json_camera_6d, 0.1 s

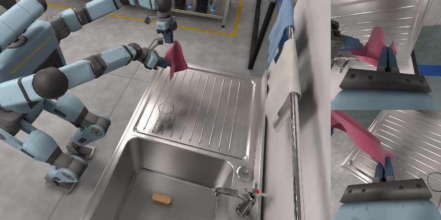R -1 -222 1152, 80 19 56, 32 65 -68, 2. L 17 -343 1179, 15 76 63, 58 -59 57, 2. Camera 1831, 0 -65 -76
{"right": {"position": [-0.001, -0.222, 1.152], "rotation": [0.498, -0.732, -0.465, 0.324, 0.654, -0.684], "gripper": 0.002}, "left": {"position": [0.017, -0.343, 1.179], "rotation": [-0.803, -0.281, 0.526, 0.578, -0.587, 0.567], "gripper": 0.002}}

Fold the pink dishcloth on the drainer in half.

{"right": {"position": [-0.006, -0.222, 1.145], "rotation": [0.490, -0.828, -0.270, 0.418, 0.496, -0.761], "gripper": 0.000}, "left": {"position": [0.017, -0.347, 1.189], "rotation": [-0.707, -0.325, 0.628, 0.687, -0.523, 0.504], "gripper": 0.000}}
